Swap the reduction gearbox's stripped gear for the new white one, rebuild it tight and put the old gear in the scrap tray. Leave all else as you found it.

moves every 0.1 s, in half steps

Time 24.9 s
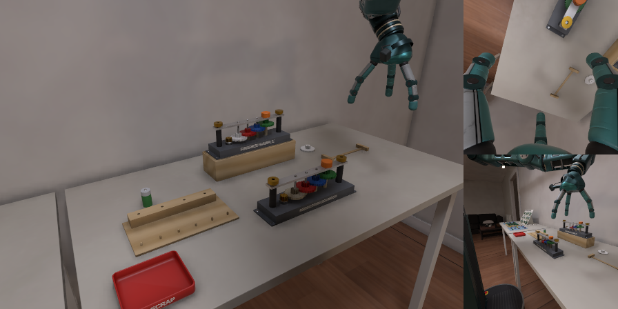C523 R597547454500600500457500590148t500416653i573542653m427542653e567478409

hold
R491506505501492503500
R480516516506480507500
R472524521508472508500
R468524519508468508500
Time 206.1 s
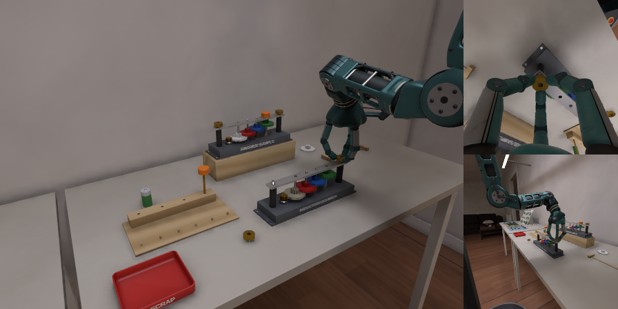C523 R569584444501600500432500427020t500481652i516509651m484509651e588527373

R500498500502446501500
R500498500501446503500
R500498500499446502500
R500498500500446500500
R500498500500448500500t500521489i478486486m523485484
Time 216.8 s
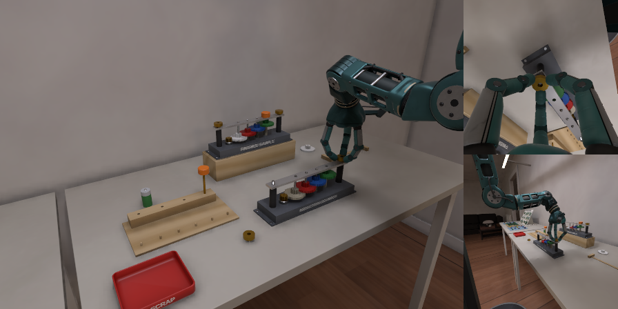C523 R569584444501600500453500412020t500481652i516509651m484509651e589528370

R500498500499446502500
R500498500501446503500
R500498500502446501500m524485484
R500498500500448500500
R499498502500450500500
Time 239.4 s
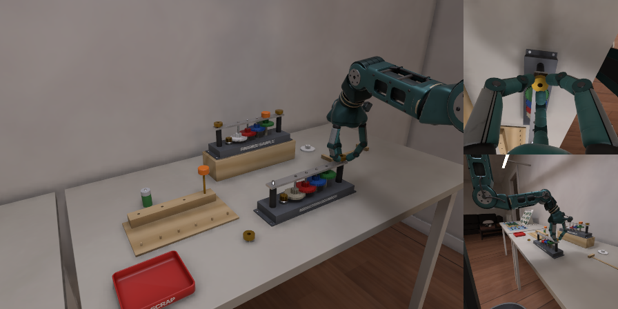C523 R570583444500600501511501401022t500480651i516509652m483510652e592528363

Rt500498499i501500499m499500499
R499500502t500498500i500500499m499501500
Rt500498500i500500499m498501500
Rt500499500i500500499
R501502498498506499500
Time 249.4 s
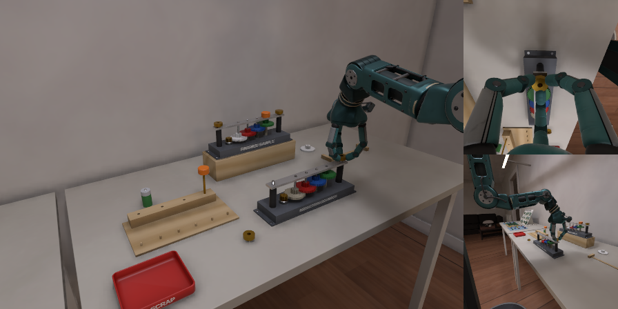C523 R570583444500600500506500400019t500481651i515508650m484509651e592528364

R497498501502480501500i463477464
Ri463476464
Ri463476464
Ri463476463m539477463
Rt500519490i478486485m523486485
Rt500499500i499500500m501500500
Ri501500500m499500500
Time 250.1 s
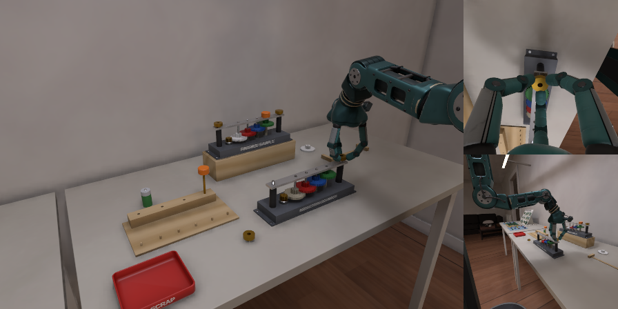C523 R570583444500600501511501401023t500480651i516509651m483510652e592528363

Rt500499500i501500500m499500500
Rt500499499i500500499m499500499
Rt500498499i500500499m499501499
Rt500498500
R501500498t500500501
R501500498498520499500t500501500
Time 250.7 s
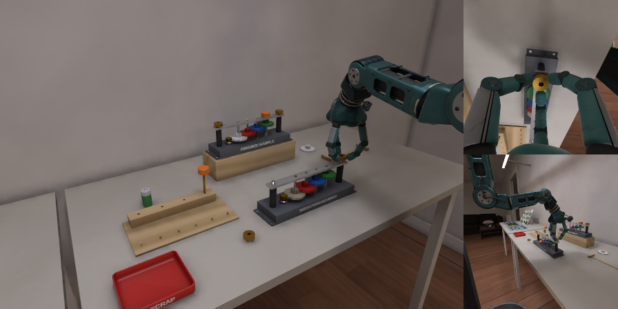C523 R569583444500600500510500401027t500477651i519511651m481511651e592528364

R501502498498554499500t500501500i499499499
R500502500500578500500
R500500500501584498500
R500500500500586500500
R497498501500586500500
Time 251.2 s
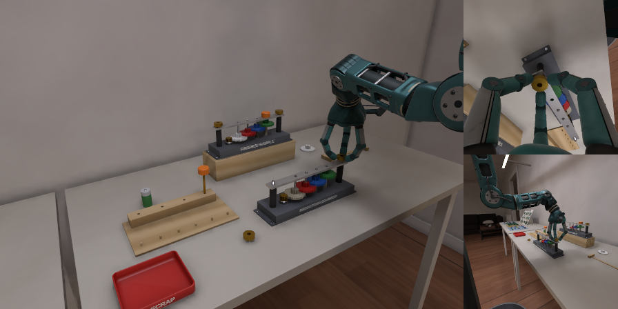C523 R570583444500600500447500415027t500478651i518510650m481511651e589528369

R497498501500588500500
R499500502500586500500
R500502500498586499500
R500500500498586499500
R500498500498566499500
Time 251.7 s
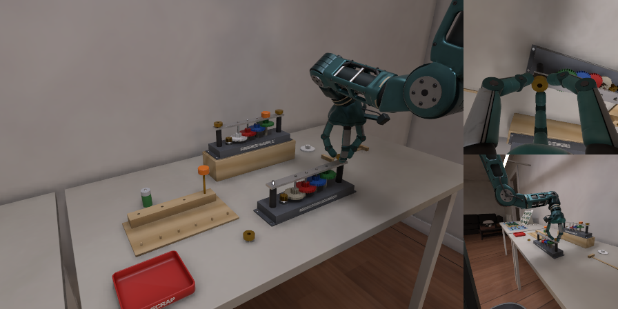C523 R569583444500600500402500480026t500478651i518510650m481511651e583525381

R500500500498532499500
hold
R500500500500500500500
Rt500502501i500500502m497502501
R500500500500500500500
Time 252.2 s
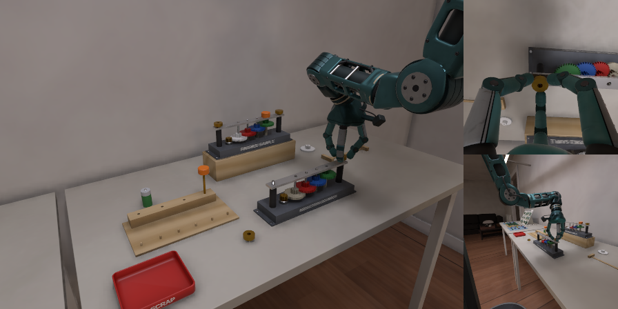C523 R569583444500600500400500494027t500478651i518510651m480511651e582525384

R500500500500488500500t500502501i499499501
R500498500500466500500t500499500i501500500m500500501
R498498499500450500500t500516492i480489488m521488489
R498500499500446500500t500531481i464479471m538478472
R499500502502446501500t500537473i459476459m541477462
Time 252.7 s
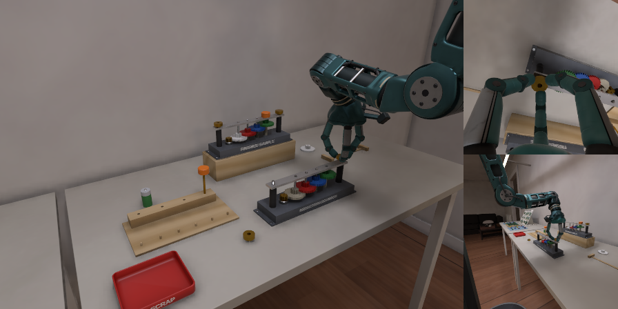C523 R569583443501600499407500464020t500481651i515508650m484509650e584526379

R499498502502446501500t500533478i464479468m534480471
R499498502500446500500t500530482i468481474m530482477
R501498503500448500500t500530481
R499498502501448503500t500532479i466480471m532481474
R499498502501446503500t500530482i468481474m530482477
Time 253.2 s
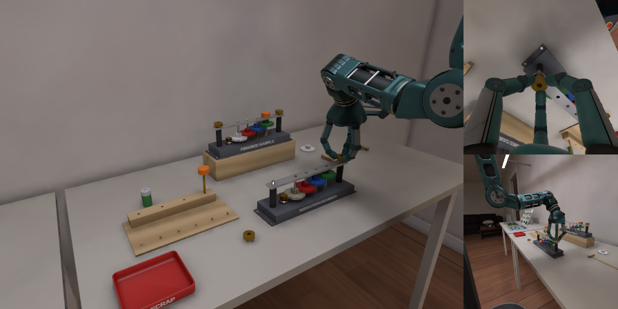C523 R570583443501600500436500423019t500481651i514508650m484509650e588527372

R499498502502446501500t500530481
R499498502500446500500t500533477i465479468m534480471
R499498502500446500500t500537473i462477462m537478465
R499498502500446500500t500536474i462477463m537478466
R497498501501446503500t500536474i462476462m537478466
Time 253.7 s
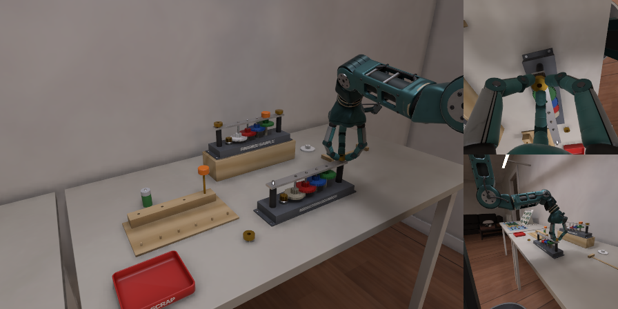C523 R570583444501600500482500402019t500481651i514508650m485509649e591528366

R497498501501446503500t500539470i459475456m540476460
R497498501500460500500i459475456m540476460
R497498503500480500500i459475456m540476460
Ri459475456m540476460
Ri459474456m540476460
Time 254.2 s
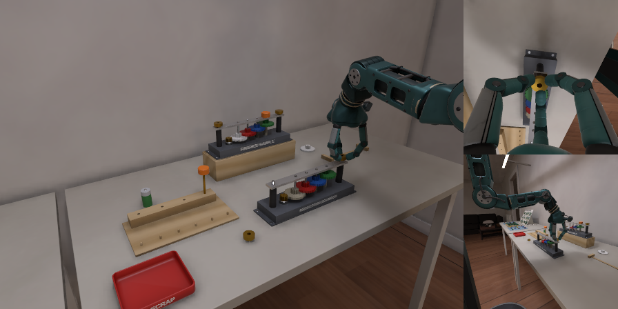C523 R570583444501600501511501401019t500481651i514508650m485509649e592528363

Ri459474456m540476460
Rt500522487i475484482m524485483
Rt500499500i499500500m501500500
Ri501500500m499500500
Rt500499500i501500500
R497500501t500499499i500500499m499500499
Rt500498500
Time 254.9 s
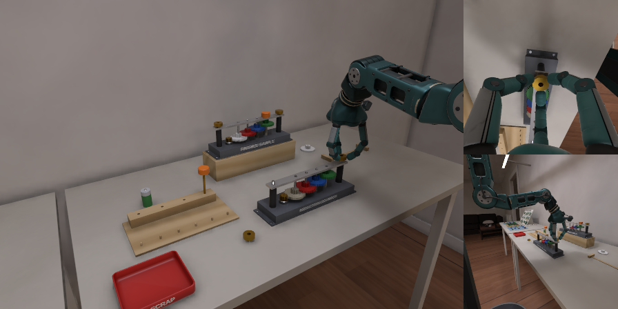C523 R570583444500600501511501401025t500479651i518511652m482510650e592528364

Rt500499500
hold
R501502498498520499500i497498498
R501502498498554499500
R498502499500578500500
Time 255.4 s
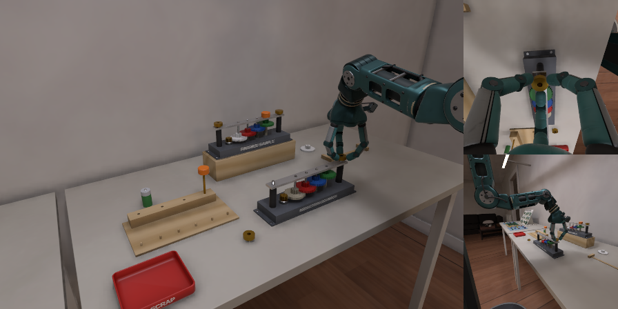C523 R570583444500600500485500401025t500478651i517510650m482511650e592528365

R498500499500586500500i498499499
R500500500500588500500
R499500502500588500500t500501500
R497500501500586500500m501499500
R499500502498586499500i498499500
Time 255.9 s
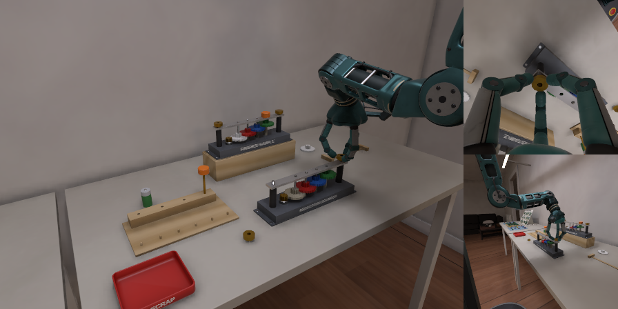C523 R569583444500600501418500443025t500478651i517510650m482511650e587527374

R500500500498586499500
R500500500498588499500i498499500m502499500
R500500500498568499500
R502500501498532499500
hold
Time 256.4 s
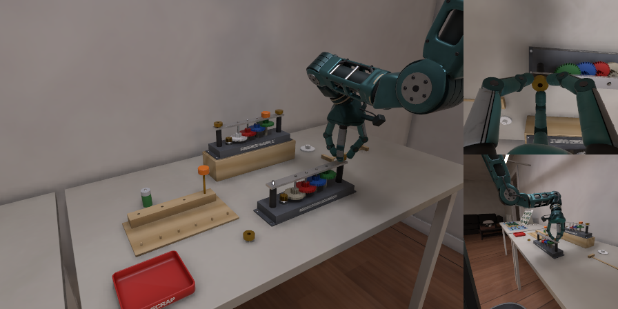C523 R569583444501600500400501494025t500478651i517510651m482510650e582525384

hold
Rt500502501i503502501m496502502
Ri503502502
R500500500500502500500t500503501
Rt500506498i492495497m509495497
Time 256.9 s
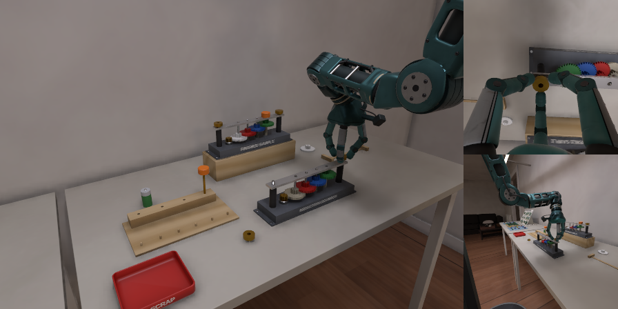C523 R570583444501600500400501495028t500480652i520511652m479512652e582525384

Rt500523487i470483480m531482481
Rt500536474i457475460m543475461
Rt500538471i458476457m542475458
Rt500536473i460477461m540477462
R500498500500486500500t500535475i462478464m538478464
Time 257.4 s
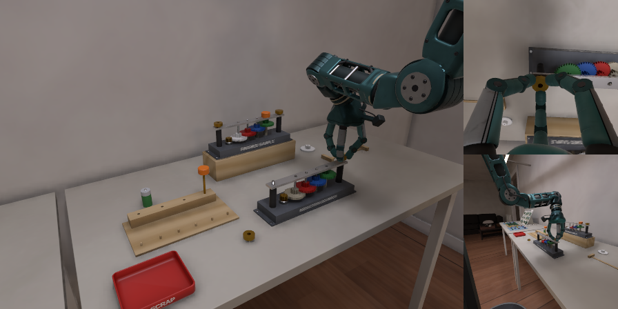C523 R569583444501600500400501494019t500482651i515509650m484509650e582525384

R500498500500466500500t500534476i462478465m538478466
R500498500499452502500
R500498500499446502500i463478466m537478467
R500498500500446500500
R500498500502446501500
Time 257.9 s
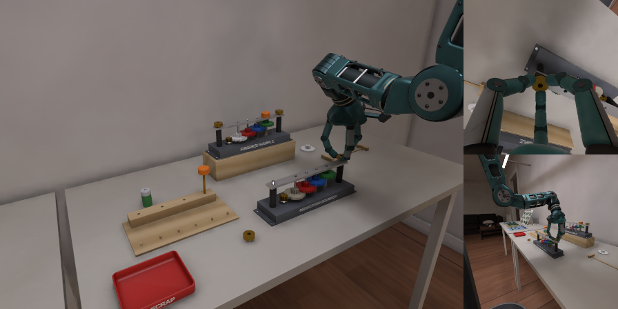C523 R570583444501600499411500455019t500482651i515509650m484509650e585526378

R500498500502446501500
R500498500502446501500
R500498500500446500500
R500498500500446500500t500533477i463477466m537477467
R498498499500446500500i463477467m537477467
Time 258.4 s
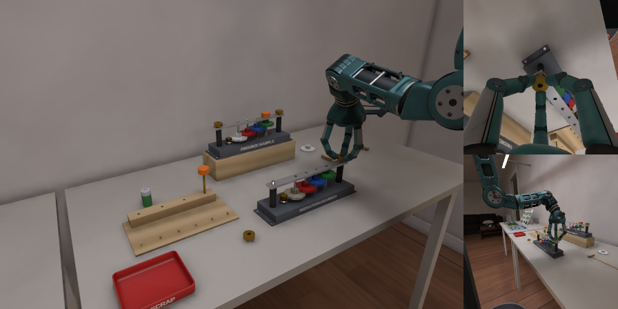C523 R570583444501600500449500414019t500482651i515509650m484509650e589528370

R498498499500448500500i464477467m537477467
R498498499499446502500i464477466m536477467
R498498499501446503500t500534476i464477466m536477467
R498498499502446501500i464477466m536477467
R498498499500446500500i464477466m536477467
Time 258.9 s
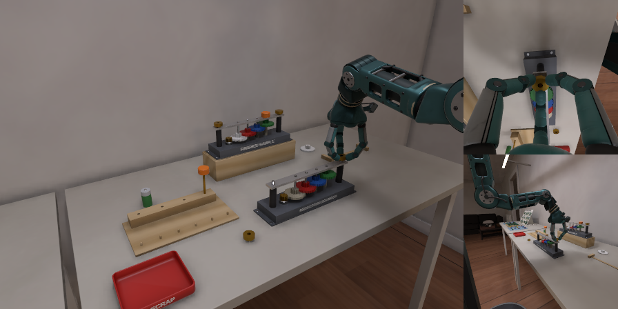C523 R570583444501600500497500400019t500482651i515509650m484509650e592528365

R498496499500458500500i464476466m536477467
Ri464476466m536477467
Ri464476466m536477467
Ri464476466m536477467
Ri464476466m536477467
Rt500519490i479486486m521486486
Rt500501500i499500500m501500500
Rt500499500i501500500m499500500
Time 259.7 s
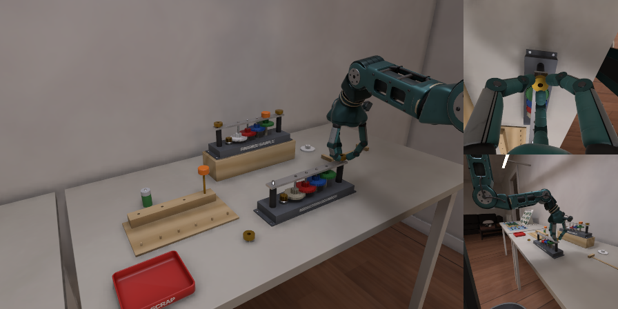C523 R570583444500600501510501401021t500481652i516509651m484509651e592528363

Rt500499500i501500500m499500500
Rt500499499i500500499m499500499
Rt500498499i500500499m499501499
Ri500500499
Ri500500499
R500502500498518499500
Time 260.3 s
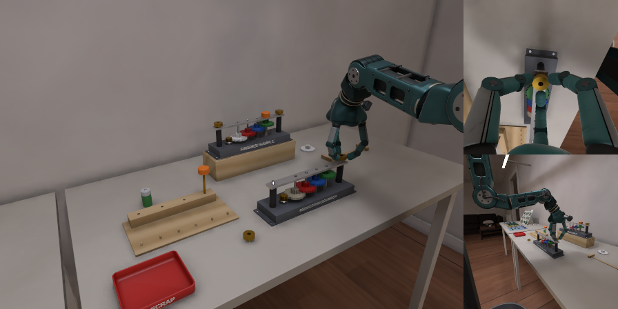C523 R569583444500600500509500400027t500477651i519511651m481511650e592528364

R501502498498552499500
R500502500500578500500i501501501m499500501
R499500502500586500500t500499501m499501501
R500500500500586500500
R500498500500588500500
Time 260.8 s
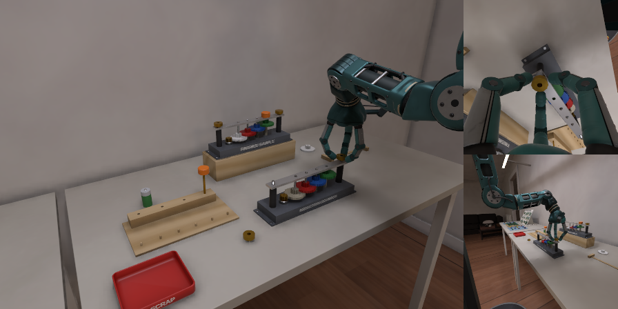C523 R570583443500600500440500420030t500476652i520511651m480511651e589528370

R499500502500588500500t500499501i501501501m499501501
R499500502500586500500t500499500i502501501m498501501
R499500502500586500500t500499500
R498500499498586499500t500499500
R500498500498566499500i501501500m499501500
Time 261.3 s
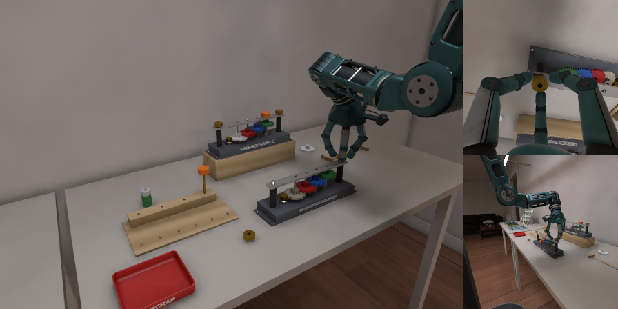C523 R569583444500600500401500487033t500475652i521512652m479512652e583525381

R500498500498532499500
R500500500
hold
Rt500505500i496498500m503498500
hold
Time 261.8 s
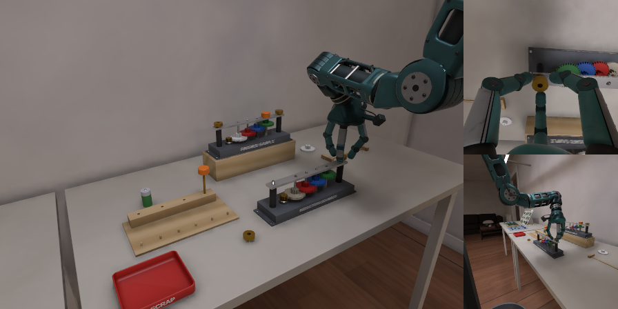C523 R569583444500600500400500495030t500477652i520512652m479512652e582525384

Rt500505500i496498500
Rt500504500i496498500m503498500
Rt500499500m503498500
Rt500501500i499500500m499500500
Rt500517492i481489489m518489490
Rt500530482i467481474m533481475
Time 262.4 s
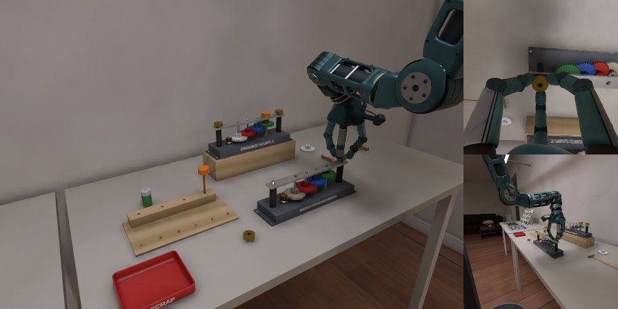C523 R569583444500600500400500494022t500481652i516509652m482510652e582525384

R500500500500488500500t500533478i463479468m537478469
R500498500500466500500t500528483i469482476m531482477
R500498500500450500500t500521489i476486484m524486485
R500498500502446501500t500520490i478487486m522487487
R500498500502446501500m521487487
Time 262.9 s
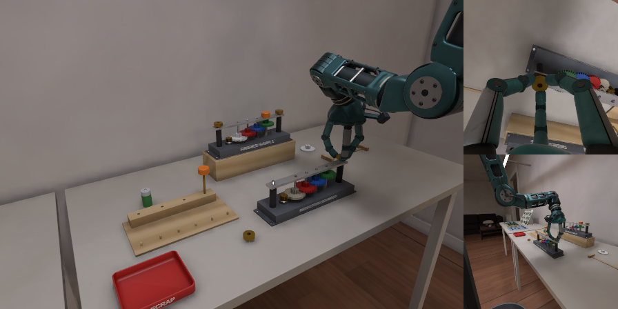C523 R569583444500600500407500463020t500481652i515509651m484509651e584526379

R500498500500448500500
R500498500500446500500t500520490i479487487m521487487
R500498500500446500500t500519490i480488487m520488487
R500498500502446501500i480488487m519488488
R500498500502446501500i481488487m519488488
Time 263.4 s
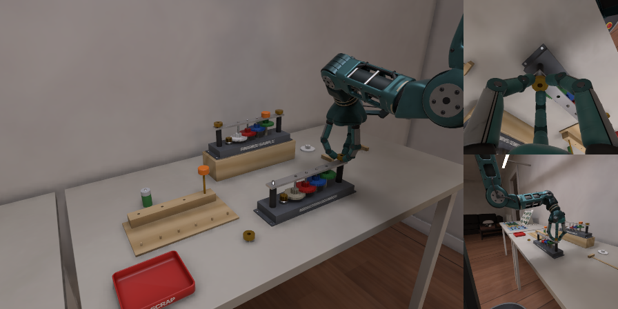C523 R570583444501600500436500423020t500481652i515509651m484510651e588527372

R500498500500446500500
R498498499499448502500i481488488m519488489
R498498499499448502500i481488488m519488488
R498498499502446501500i481488487m519488488
R498498499502446501500t500521489i478486485m522486486
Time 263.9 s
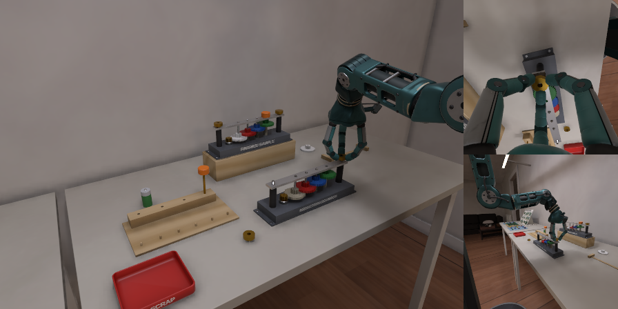C523 R570583444501600500482500402020t500481652i515509651m484509651e592528365

R498498499500446500500t500520489i479487486m520487487
R498498499500458500500t500523488i477485484m523485485
Rt500525486i474483481m526483482
Rt500526485i473482480m527483481
Ri473483480m526483481
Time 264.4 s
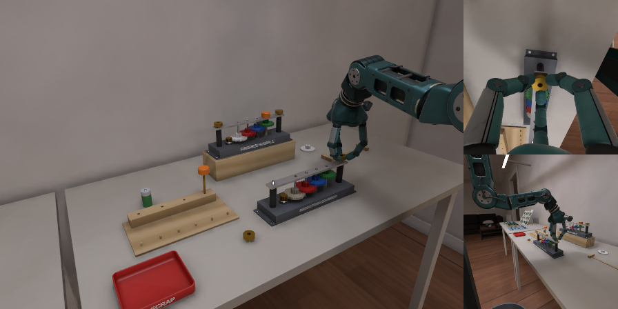C523 R570583444500600501510501401020t500481652i515509651m484509651e592528363

Rt500525485i474483480m526483481
Rt500513494i486491492m514491492
Rt500500501i499500500m501500500
Rt500499500i501500500m499500500
Rt500499500i501500500m499501500
Rt500499499i501500499m499501499
Rt500498499i501501499m498501499
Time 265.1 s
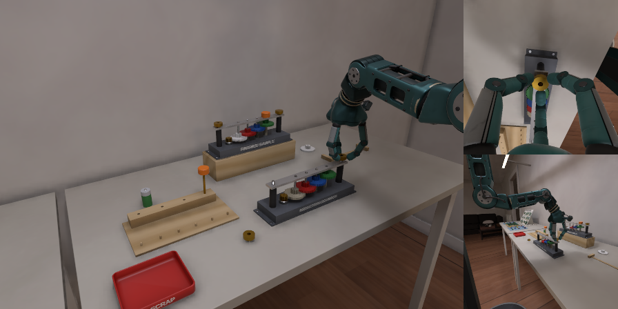C523 R569583444500600501510501401026t500478652i518511652m482510651e592528364

Rt500496499i502501499m497502500
Rt500497500m498501500
Ri502501500
R500500500i502501501m499501501
R500500500500518500500i502501501
R500502500500552500500t500499500m498501501
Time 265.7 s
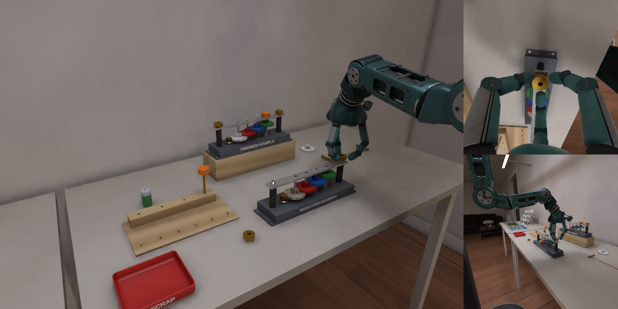C523 R570583444500600500505500400033t500475652i521512652m479512652e592528364

R500502500500578500500
R500500500500586500500
R499498502500586500500
R499500502500586500500
R499500502500586500500
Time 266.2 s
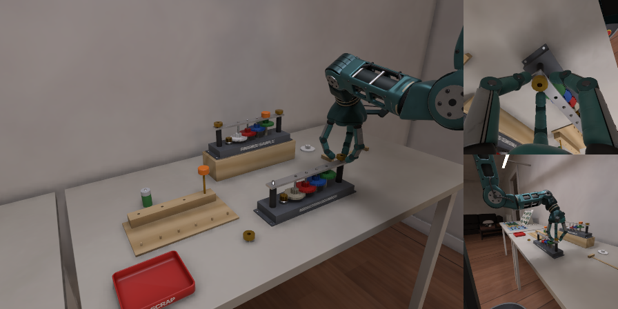C523 R570583444500600500440500420034t500474652i521512652m478513652e588527371

R499500502500588500500
R497500501498588499500
R498500499498586499500
R500498500498566499500
R502498501500532500500
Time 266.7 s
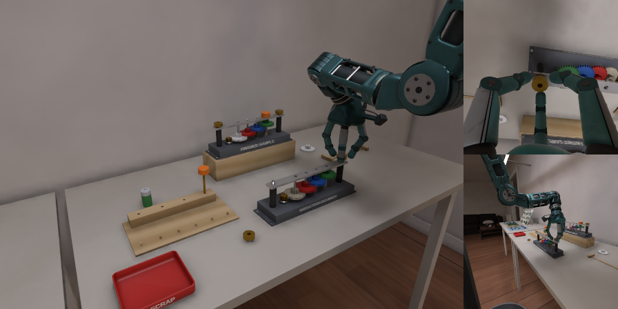C523 R569583444500600500400500491034t500474652i521512652m478513652e582525383

R500500500
hold
Rt500504500i496498500m504498500
hold
Rt500504500i496498500
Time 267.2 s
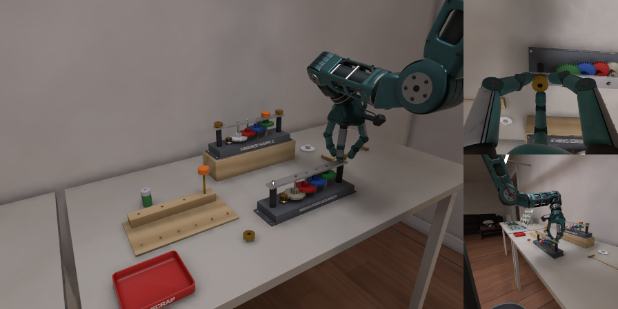C523 R569583444500600500400500495029t500477652i519511652m480511652e582525384

Rt500504500i496498500m504498500
Rt500500501i499500500m501500500
Rt500512494i484491491m516491491
Rt500523487i472484480m529483480
Rt500526484i469482476m532481476
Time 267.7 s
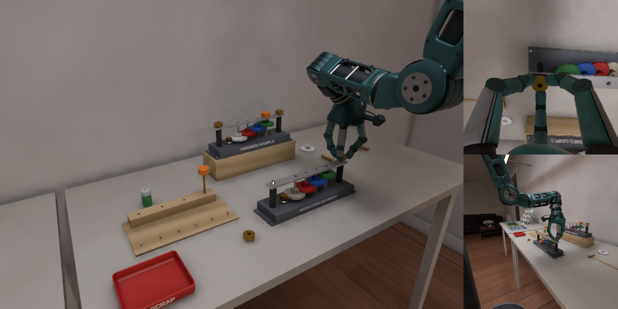C523 R569583444500600500400500494020t500481651i515509651m484509651e582525384

R502498501500488500500t500523486i472484479m529483479
R503498499500466500500i473484480m528484480
R503498499500452500500t500525485i470483477m530482477
R502498501500446500500t500529482i466480471m535480471
R500498500500446500500t500534477i462478464m539477464
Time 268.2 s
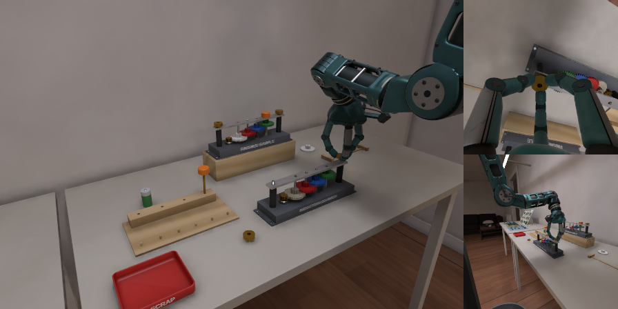C523 R569583444500600500409500459019t500481651i514508650m484509651e584526379

R500500500500446500500t500536475i460477461m541476461
R500500500500446500500i461477462m540476461
R500500500502446501500
R500500500502446501500
R500498500500448500500t500535475i461477463m539477462
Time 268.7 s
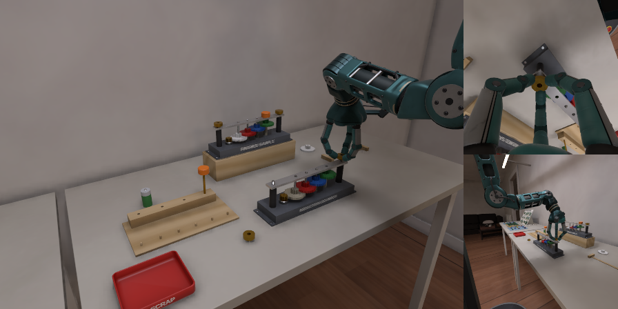C523 R569583444501600500440500420019t500481651i514508650m485509651e588527371

R500498500500448500500
R500500500500446500500
R500500500502446501500
R500500500502446501500t500536474i461477462m540476461
R500500500500448500500
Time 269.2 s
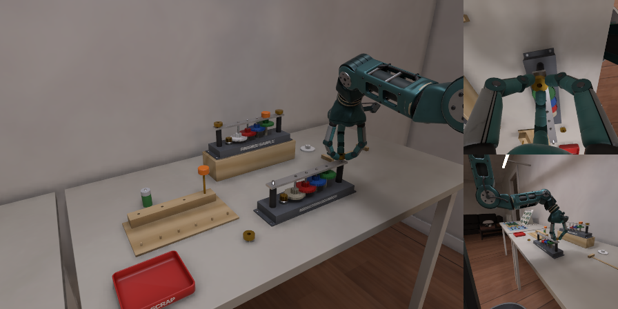C523 R570583444501600500487500401019t500481651i514508650m485509650e592528366

R500500500499448502500
R499500502499458502500
R499500502502480501500
Rt500534476i463477465m538477464
R500500500500500500500
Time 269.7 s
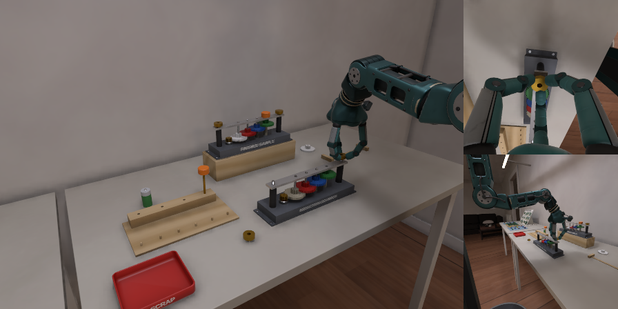C523 R570583444500600501510501401019t500481651i514508650m485509650e592528363

Rt500536474i461476462m540476461
Rt500535476i463477465m538477464
Rt500530481i468480473m533479472
Rt500527484i471482478m530481477
R498498499i471481478m530481477
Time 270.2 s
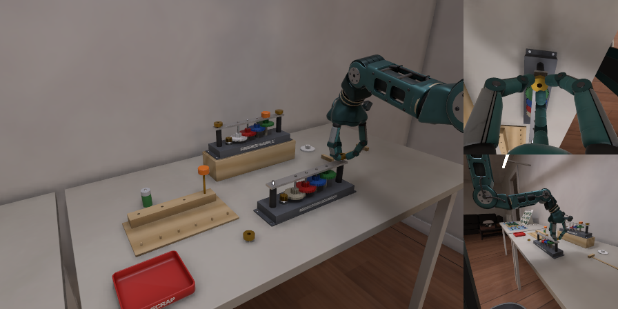C523 R570583444500600500510500401019t500481651i514508650m485509651e592528364

Ri471481478m530481477
R500496500i471481478m530481477
Rt500530481i467479473m533479472
R498498499t500527484i472481478m529481477
Ri472481478m529481477
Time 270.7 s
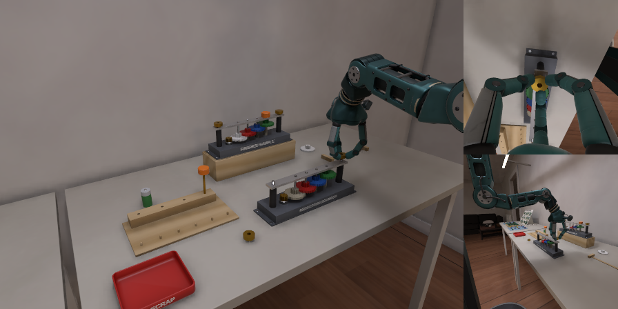C523 R569582444500600500510500401019t500481651i514508651m485509651e592528364

Ri472481478m529481477
Ri472481478m529481477
Ri472481478m529481477
Ri472481478m529480477
R500496500i472481478m529480477
R500490500i472481478m529480477
R500484500i472481478m529480477
R500484500i472481478m529480477
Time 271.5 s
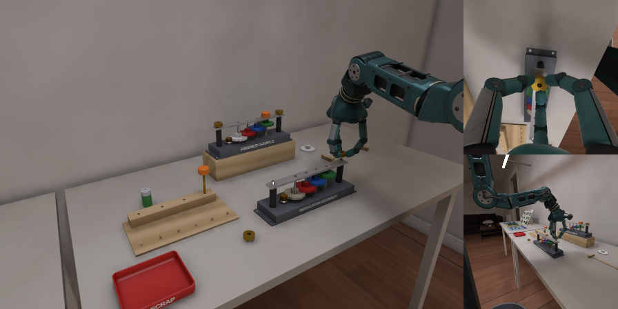C523 R569581444500600500510500401019t500481651i514508651m485509651e592528364

R500484500i472481478m528480477
R500484500i472480478m528480477
R500488500i472480478m528480477
Ri472480478m528480477
R500498500i473480478m528480477
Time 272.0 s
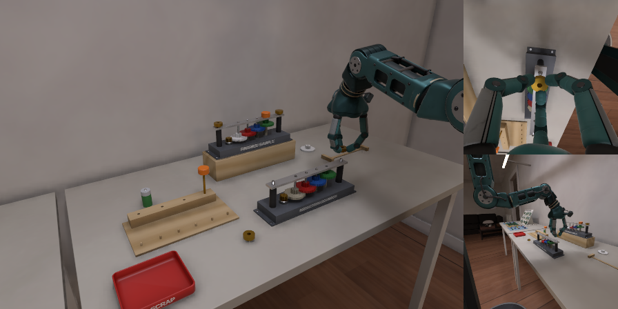C523 R569577444500600500510500401019t500481651i514508651m485509651e592528364

Ri473480478m528480477
Ri473480478m528480477
R493502517500502500500i473480478m528480477
R484504548500506500500i473480478m528480477
R477506569500508500500i473480478m528480477
R474508576500508500500t500529482i471479476m530479475
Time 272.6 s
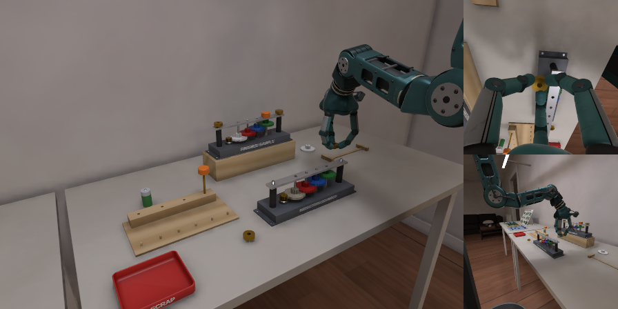C523 R566578454500600500506500400019t500481651i514508651m485509651e589527373

R477514564500508500500t500532479i467477471m534477470
R485524546t500535475i464475465m537475464
R491534531502504501500t500537473i462475463m538474462
R493536527i463475463m538475462
R492540523t500536474i463475463m538475462
